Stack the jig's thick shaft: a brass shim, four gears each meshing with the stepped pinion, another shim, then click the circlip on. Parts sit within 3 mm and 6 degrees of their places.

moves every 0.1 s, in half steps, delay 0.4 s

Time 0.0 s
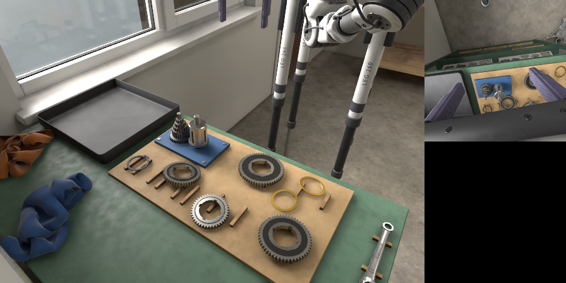C539 R523560442500600500585500447110e593538400

hold
R500502497500496500500
R503504493500488500465
R507510485501478502500
R514518475500470503500
R519528465501464504500
R523534457501460504500
R524536451502460503500
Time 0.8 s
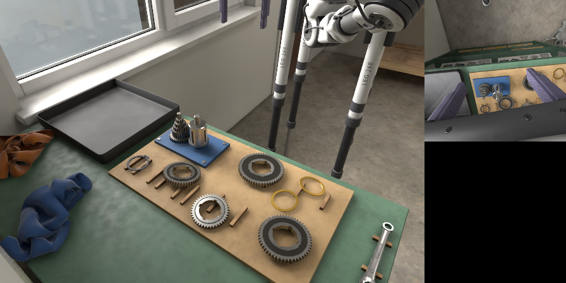C539 R523560441500600500588500452095e594538400

R528540446501460502500
R530542442502460503500
R532544438501460504500
R534546437502462503500e570526512
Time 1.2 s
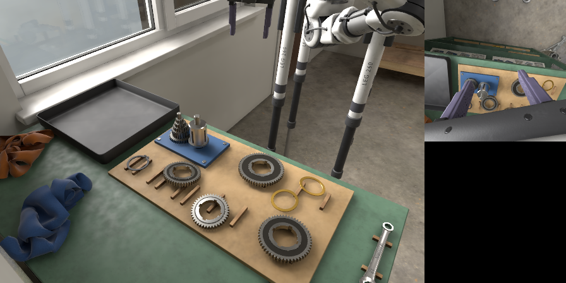C539 R527566434497600500597503476075e603541400

R534548437502462503500e575504526
R536548433502460503500e575498533
R540546432502460503500e567508529
R539548431502460503500
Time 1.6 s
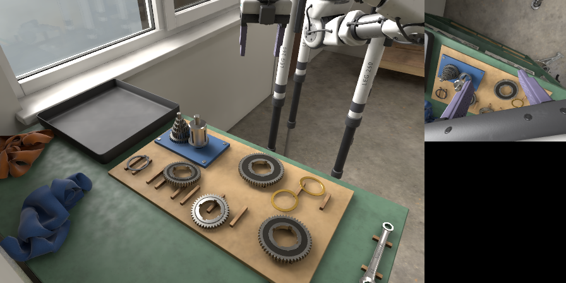C539 R533575422495600500600505503075e616547400

R535552431502462503500
R533554433502462503500
R536552433504460502500
R536552433504460502500
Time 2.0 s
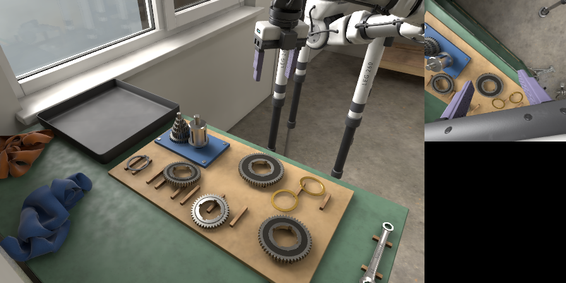C539 R540584409492600501595507531075e631549406

R536552433504460502500
R533554435502462503500
R529552438504460502500
R529550440504460502500
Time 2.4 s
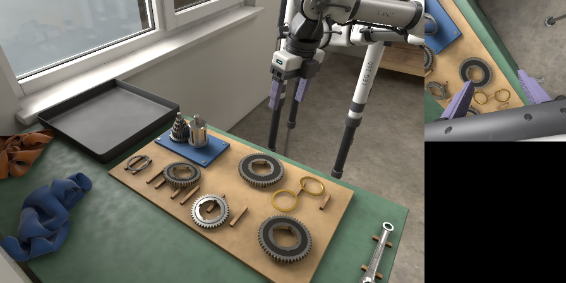C539 R547594397490600501585508552075e639555408

R531548444505460504500
R531548446505462504500
R529548450505462504500
R522548455504462502500
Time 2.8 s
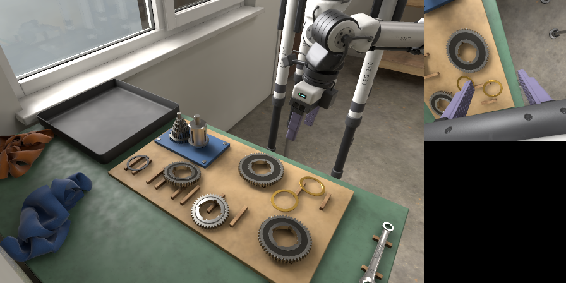C539 R554606382488599501564507577075e645561411

R518544463504462502500
R512538472504468502500
R507534483504476502500
R501522492501486502500
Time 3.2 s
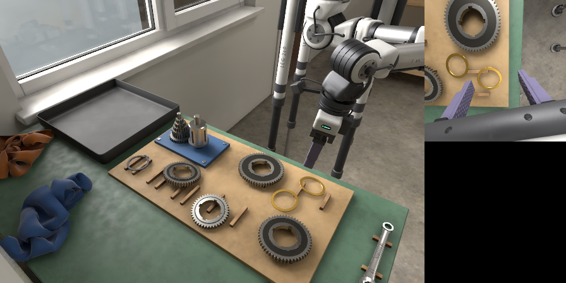C539 R560616372485599502541505591075e648566412

R499510496
hold
R500500500
hold
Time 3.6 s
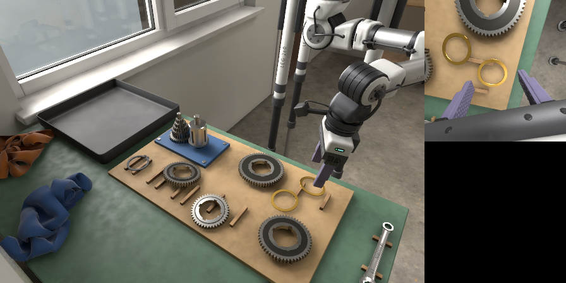C539 R562623366484599502521502598075e649570412

R500502500
R498512497
R495524493
R495534493
R495534496
R496528501
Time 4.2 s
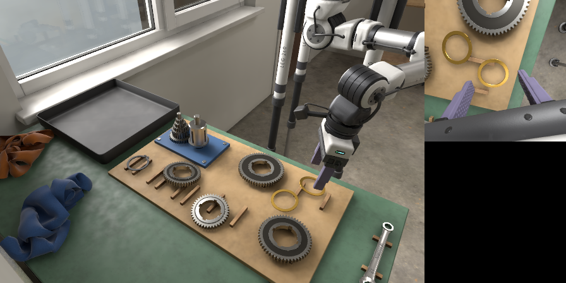C539 R562624366483599501520502598075e649571412

R496518501499500498500
hold
hold
R500500500500500500472
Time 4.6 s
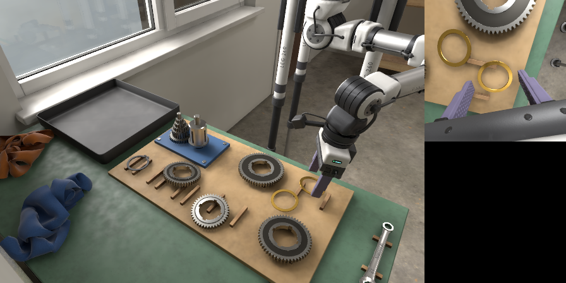C539 R561630365483599501520502598075e648573411

hold
hold
hold
hold
hold
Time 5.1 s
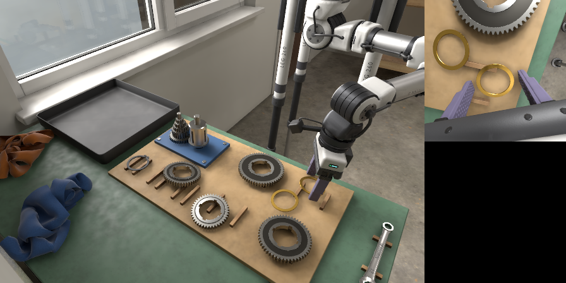C539 R560632365484599501520503598075e647574411

hold
hold
R500476503
R494452509
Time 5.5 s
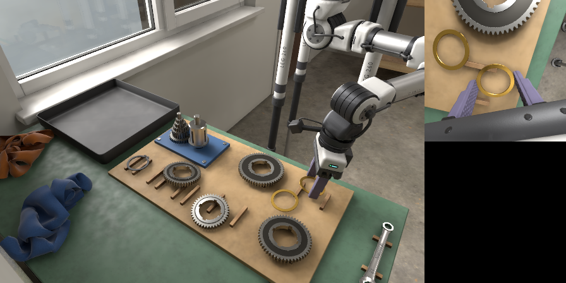C539 R560632365484599501520503598060e647574411

R473434521
R445430534500500497500
R422434545
R409440552
R404450555502500499500
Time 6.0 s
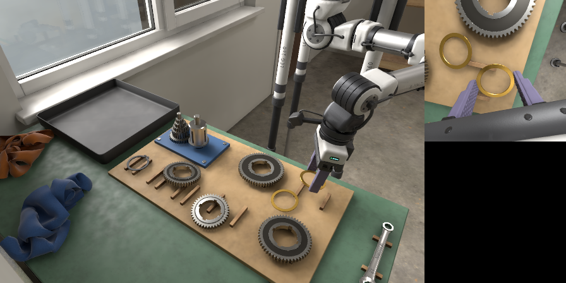C539 R560626366484599500520503598060e647572411

R402458555
R400464556502502499500
R400468556
R397472556500500497500
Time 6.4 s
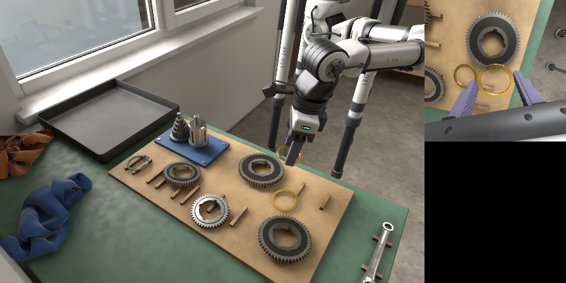C539 R544613376485599501520502598060e639563406

R394476555
R393482556
R397488556500500500500
R404500551
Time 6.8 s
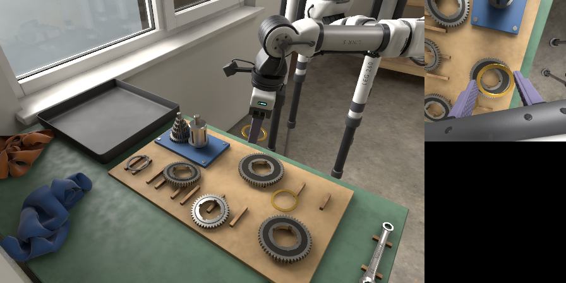C539 R524606387487599502521501598060e623557399

R415512546499500498500
R441528532
R468534518
R489526505501500502500
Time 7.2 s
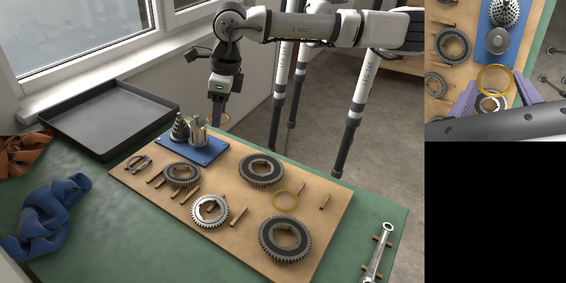C539 R503603398488599502521501598060e602552396

R496510501
hold
hold
hold
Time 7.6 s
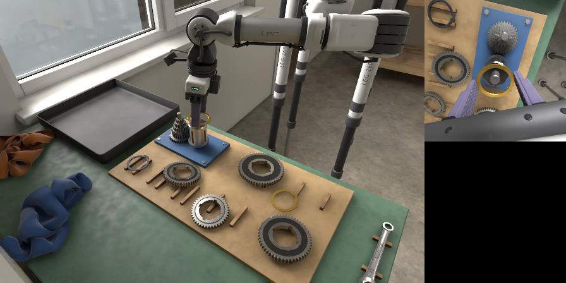C539 R492608404489599501521501598060e589552395

R502502499
R501506502
R501512502
R498512501
R500512500
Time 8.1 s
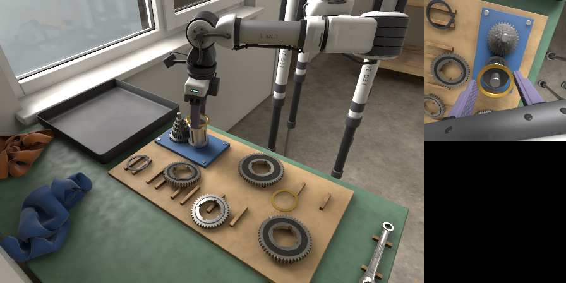C539 R492609404489599502521501598060e588553395

R498510501
R497510502
R492508503
R493508500
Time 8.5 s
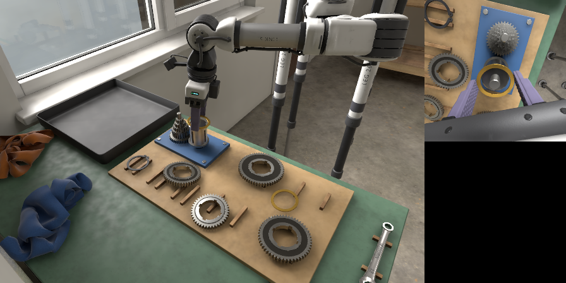C539 R492611404489599502521501598060e588554394

R496510501500500497500
R498512501
R500514500498500494500
R501514502496500488500
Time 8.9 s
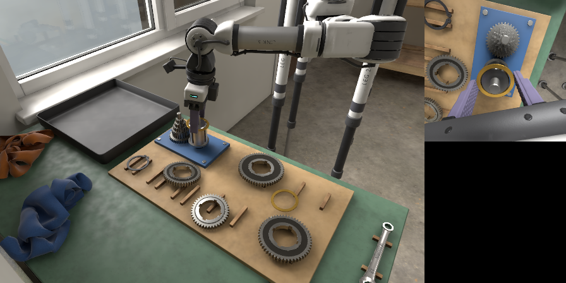C539 R491613404489599502521501598060e587555394

R501512502496500481500
R501512502
R501514502
R501514502
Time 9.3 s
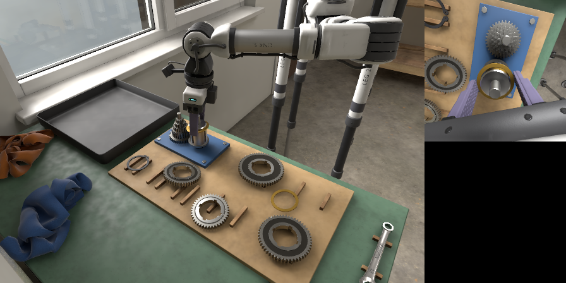C539 R491615404493600501521501598060e586555394

R501514502
R500514500500500497500
R500514500
R500512500
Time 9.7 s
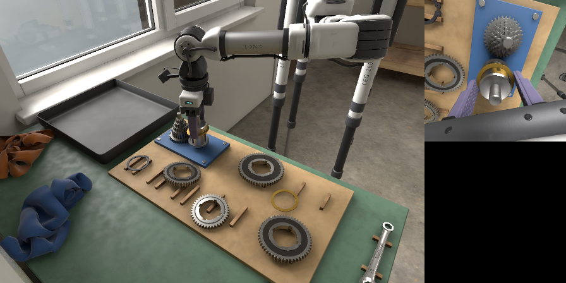C539 R491617404500600499521501598060e581554395

R500512500
R500512500
R500514500
R500512500
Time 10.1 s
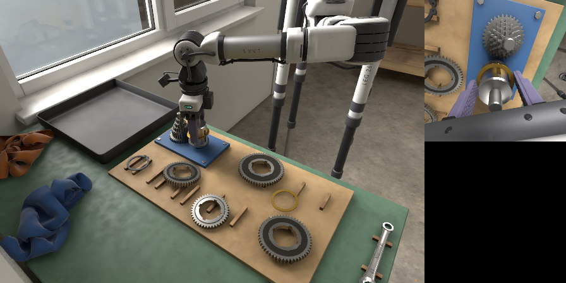C539 R491620404501600499521500598060e580555395

R500512500
R500512500
R502512499
R502512499500500500515
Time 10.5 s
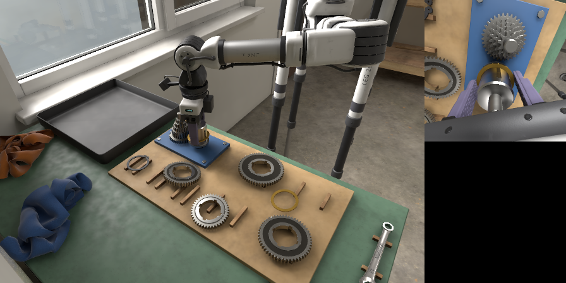C539 R491623404501600500521500598060e580557394

R500510500500500500513
R500506500
hold
hold
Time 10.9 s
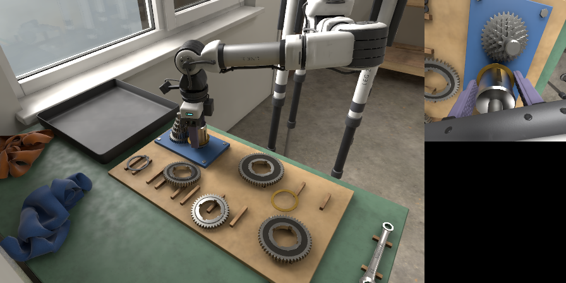C539 R491625404501600499521500598060e580558394

hold
hold
hold
R500476500
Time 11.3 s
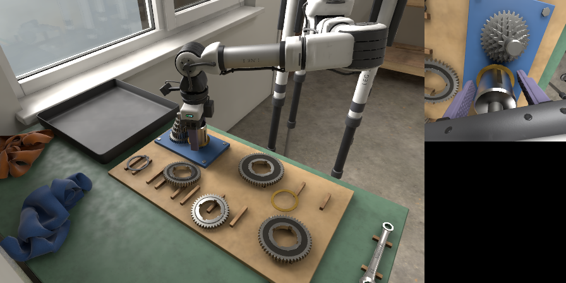C539 R491626404501600499521500598073e580558394

R501450502500502500522
R503418498500504500500
R503402490502506499500
R503396476503510500500
R503402456504514499500
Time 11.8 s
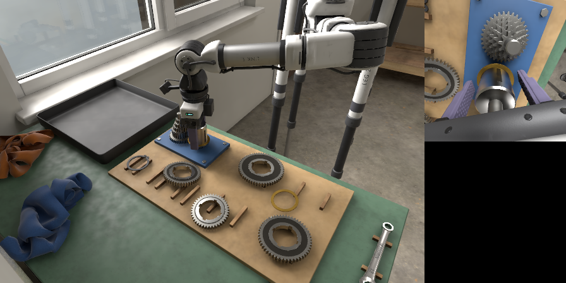C539 R491623404501600500521500598073e580558394

R507428427506518498500
R511458404506522498500
R513492390506522498500
R514516388506522498500
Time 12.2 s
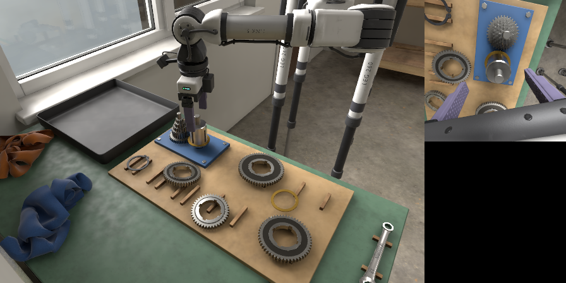C539 R492604401501600501526499596095e581550396

R514536388506522498500
R515548389504522499500
R515556394504520499500
R513562400504520499500
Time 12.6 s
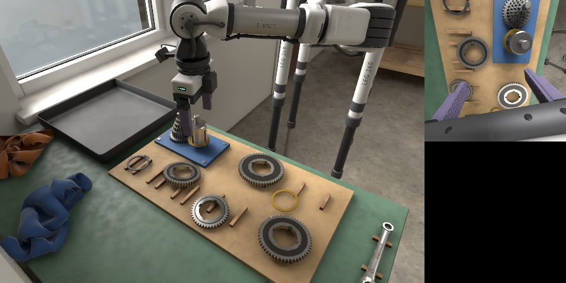C539 R494597382502600505540494591095e581549396

R510568410504520499500
R509574423506520501500
R507568448503518500500
R506556471501512502500
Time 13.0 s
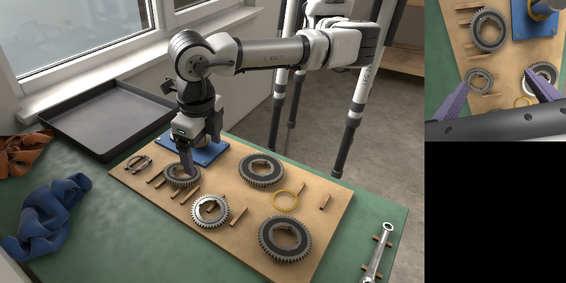C539 R497606360504599510553490584095e576557395

R502532489500506500500
R502514496
hold
hold
